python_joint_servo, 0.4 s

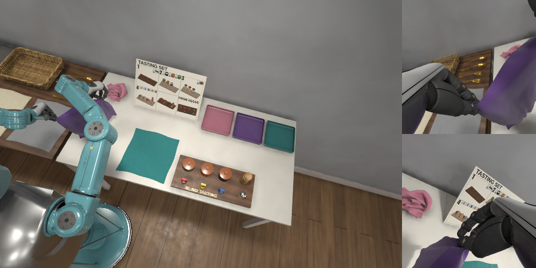R joints 103 2 -97 59 63 -87 90, 627 -46 1090, 0 0 -100, 85 -52 0, 0, tips 16 44 122, 26 53 125, 4 52 123. L joints 91 34 -81 125 52 -106 117, 462 114 1089, 11 -18 -98, -86 -51 -1, 0, tips 12 -42 125, 22 -47 125, 4 -49 126. Torso joints 355. Base. Camera 36 -581 2051, 46 0 -89, 18 -98 10
right.servo_j([1.791, 0.032, -1.697, 1.035, 1.095, -1.521, 1.568])
right.gripper.move(0.000)
right.move_thumb(0.016, 0.044, 0.122)
right.move_index(0.026, 0.053, 0.125)
right.move_middle(0.004, 0.052, 0.123)
left.servo_j([1.590, 0.590, -1.418, 2.180, 0.907, -1.844, 2.048])
left.gripper.move(0.000)
left.move_thumb(0.012, -0.042, 0.125)
left.move_index(0.022, -0.047, 0.125)
left.move_middle(0.004, -0.049, 0.126)
torso.move(0.355)
base.move(0.000, 0.000, 0.000)

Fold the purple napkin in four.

right.servo_j([1.744, 0.191, -1.740, 1.324, 1.044, -1.527, 1.724])
right.move_thumb(0.018, 0.064, 0.112)
right.move_index(0.020, 0.039, 0.118)
right.move_middle(0.004, 0.048, 0.121)
left.servo_j([1.646, 0.493, -1.634, 2.227, 0.891, -1.796, 2.279])
left.move_thumb(0.019, -0.074, 0.111)
left.move_index(0.018, -0.029, 0.116)
left.move_middle(0.005, -0.037, 0.119)
